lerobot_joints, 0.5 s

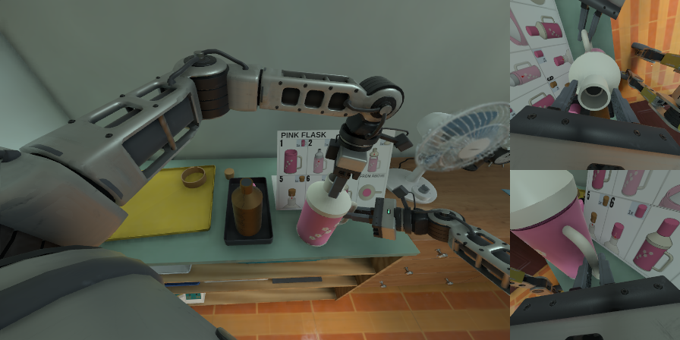R joints 55 35 -76 64 -45 52 -93, 520 -76 100, 7 88 -47, 100 -8 0, 14. L joints 96 11 -96 80 -83 87 164, 467 -2 251, 0 0 -100, -100 -8 0, 62. Torso joints 490. Base. Head 28 43. Camera 113 39 569, 65 34 -68, 47 -88 0
{"right_j1.pos": 54.7, "right_j2.pos": 34.6, "right_j3.pos": -76.2, "right_j4.pos": 63.5, "right_j5.pos": -44.5, "right_j6.pos": 51.9, "right_j7.pos": -92.5, "right_grip.pos": 12, "left_j1.pos": 96.2, "left_j2.pos": 10.8, "left_j3.pos": -95.6, "left_j4.pos": 80.2, "left_j5.pos": -83.4, "left_j6.pos": 86.8, "left_j7.pos": 163.6, "left_grip.pos": 56, "t1.pos": 490.0, "forward.pos": 0.0, "left.pos": 0.0, "turn_left.pos": 0.0, "pan.pos": 28.1, "tilt.pos": 42.9}

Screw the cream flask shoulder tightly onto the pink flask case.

{"right_j1.pos": 54.7, "right_j2.pos": 34.6, "right_j3.pos": -76.4, "right_j4.pos": 63.5, "right_j5.pos": -44.7, "right_j6.pos": 51.8, "right_j7.pos": -92.4, "right_grip.pos": 0, "left_j1.pos": 96.2, "left_j2.pos": 10.9, "left_j3.pos": -95.5, "left_j4.pos": 80.3, "left_j5.pos": -83.5, "left_j6.pos": 86.8, "left_j7.pos": 162.8, "left_grip.pos": 35, "t1.pos": 489.8, "forward.pos": -0.1, "left.pos": 0.0, "turn_left.pos": 0.0, "pan.pos": 28.0, "tilt.pos": 42.9}
